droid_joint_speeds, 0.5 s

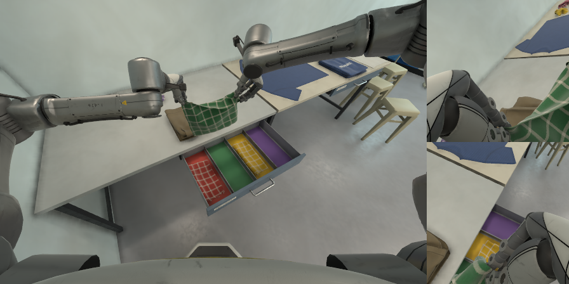R joints 99 50 -99 104 83 -68 144, 699 -105 1147, 2 48 -88, 46 -79 -42, 0, tips 17 42 135, 26 54 136, 6 54 135, -12 51 131. L joints 65 57 -68 125 34 -73 85, 654 124 1155, 16 -12 -98, -98 9 -17, 0, tips 17 -43 135, 25 -54 136, 7 -51 135, -11 -51 132. Torso joints 859. Base. Head 0 52. Camera 131 3 1551, 62 0 -79, 0 -100 0

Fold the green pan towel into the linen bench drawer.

[0.00, 0.00, 0.00, 0.00, 0.00, 0.00, 0.00, 1.00, 0.000, 0.000, 0.000, 0.000, 0.000, 0.000, 0.000, 0.000, 0.000, 0.000, 0.000, 0.000, 0.00, 0.00, 0.00, 0.00, 0.00, 0.00, 0.00, 1.00, 0.000, 0.000, 0.000, 0.000, 0.000, 0.000, 0.000, 0.000, 0.000, 0.000, 0.000, 0.000, 0.000, 0.100, -0.273, 0.295, 0.00, 0.00]
